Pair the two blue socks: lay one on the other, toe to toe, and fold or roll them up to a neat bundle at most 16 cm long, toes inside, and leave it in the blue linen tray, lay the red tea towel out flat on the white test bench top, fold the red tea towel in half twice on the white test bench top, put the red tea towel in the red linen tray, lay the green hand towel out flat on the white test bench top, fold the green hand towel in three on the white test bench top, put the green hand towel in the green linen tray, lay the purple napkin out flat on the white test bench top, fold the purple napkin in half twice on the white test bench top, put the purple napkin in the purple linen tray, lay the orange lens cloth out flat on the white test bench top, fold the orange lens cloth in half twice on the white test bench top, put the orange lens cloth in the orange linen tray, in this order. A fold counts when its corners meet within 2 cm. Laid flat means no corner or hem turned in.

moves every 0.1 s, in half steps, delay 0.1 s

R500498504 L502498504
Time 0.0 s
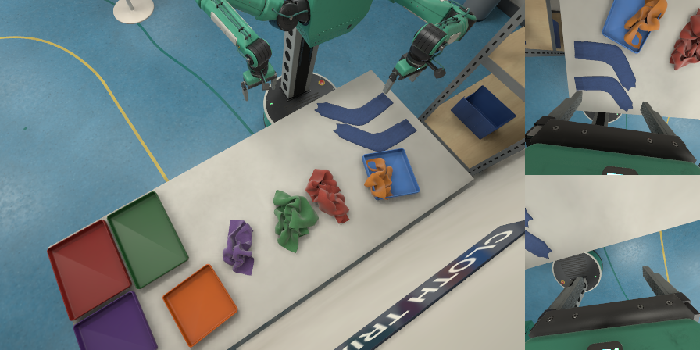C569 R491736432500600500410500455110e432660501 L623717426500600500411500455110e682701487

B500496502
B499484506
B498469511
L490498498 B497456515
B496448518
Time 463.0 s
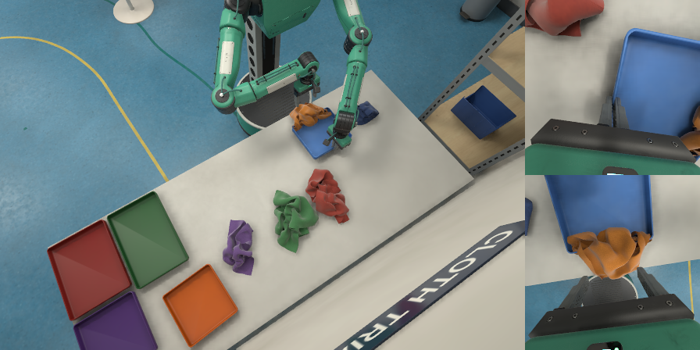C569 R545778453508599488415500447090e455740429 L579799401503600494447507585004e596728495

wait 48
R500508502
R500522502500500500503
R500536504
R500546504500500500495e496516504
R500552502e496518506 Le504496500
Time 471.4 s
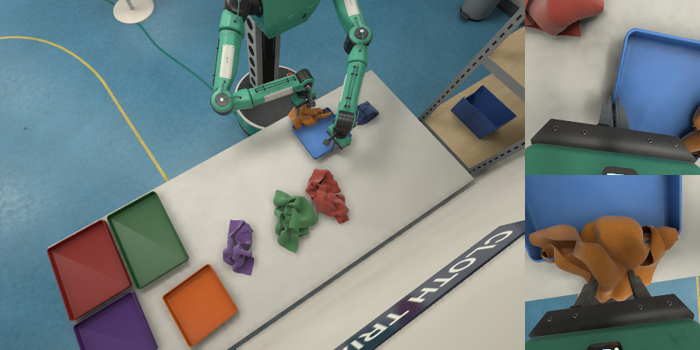C569 R544803452508599488415501447047e451750433 L579799401503600494447507585004e596728494

R492502498500500502490
R496502498498500502490
R496502498498500502490
R494504498500500502490
R494504500500500500490
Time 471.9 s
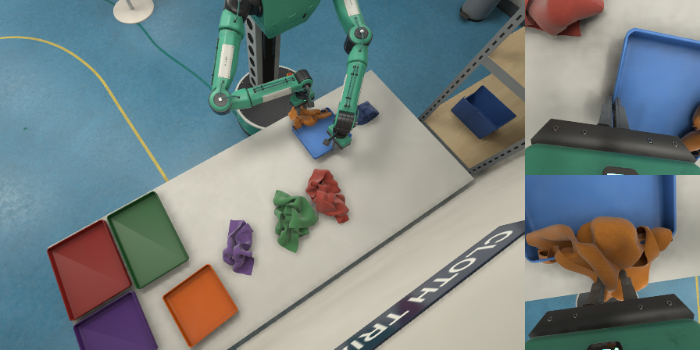C569 R543802451508599488415500447025e449750433 L579799401503600494447507585004e596728494

R496502500500500500490
R498502500498500502491
R500502500498500502493
hold
R500504502500500500495
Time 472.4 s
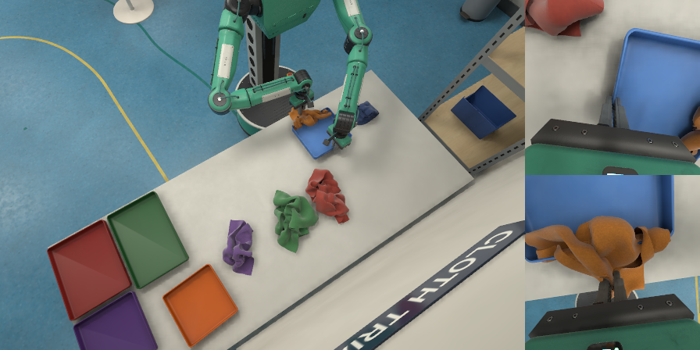C569 R542802451508599488415500447006e449750433 L579799401503600494447507585004e596728494

hold
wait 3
R500498500
R502490500
R504480498
R506472498
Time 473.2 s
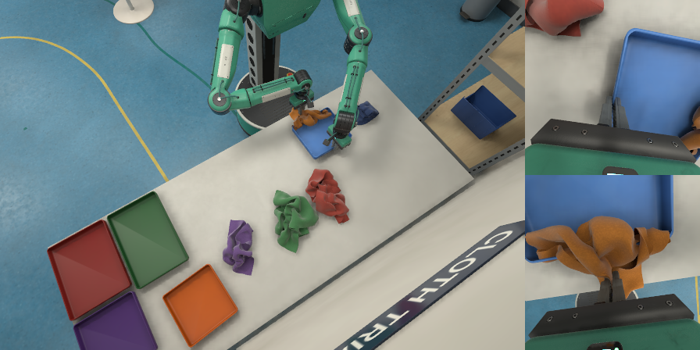C569 R542802451508599488415500447002e449749433 L579799401503600494447506585004e596728494

R506470498
R506468498
R508468498
R508470500
R506478500
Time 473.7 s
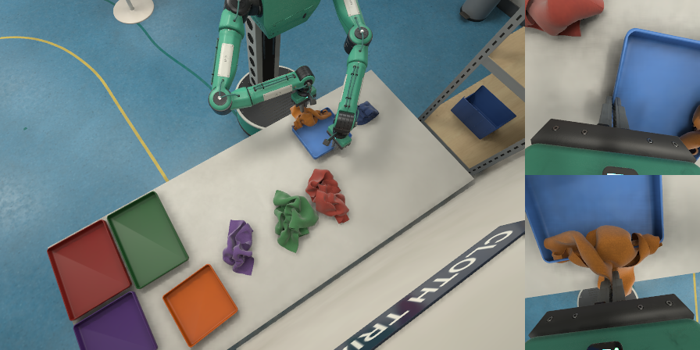C569 R544794450508599488415500447002e451746431 L579799401503600494447507585004e596728494

R504482500
R502490500
hold
hold
R500498502
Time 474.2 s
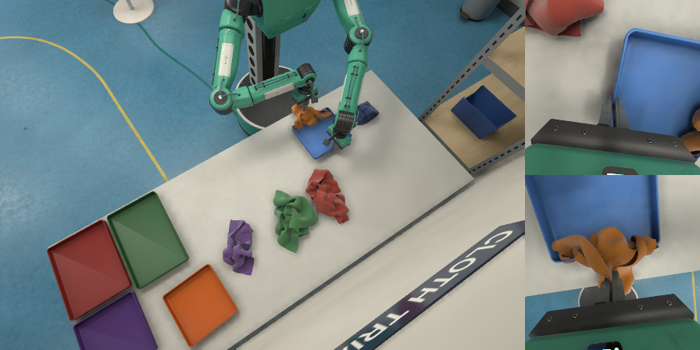C569 R545791449508599488415500447002e452745430 L579799401503600494447507585004e596728494

hold
hold
R500494502
R500488504
R500482504
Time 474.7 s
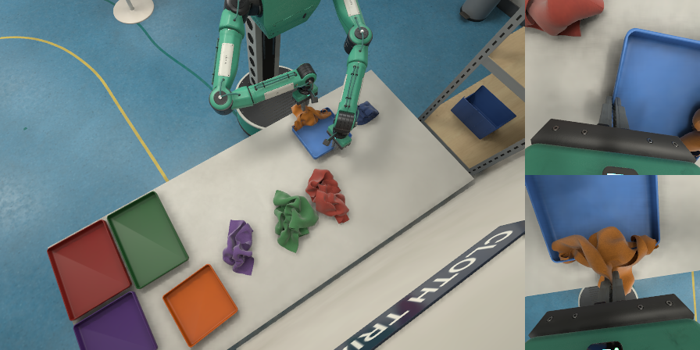C569 R545791449508599488415500447002e452745430 L579799401503600494447507585004e596728494

R500478504
R500474504
R498474506
R498478504
R500484504
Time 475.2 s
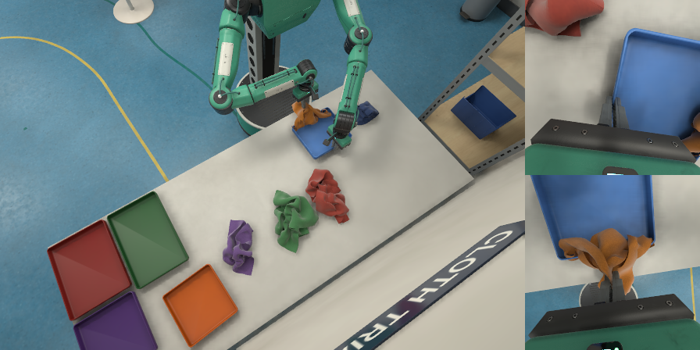C569 R544785450508599488415500447002e452743430 L579799401503600494447506585004e596728494

R500490504
hold
hold
hold
hold
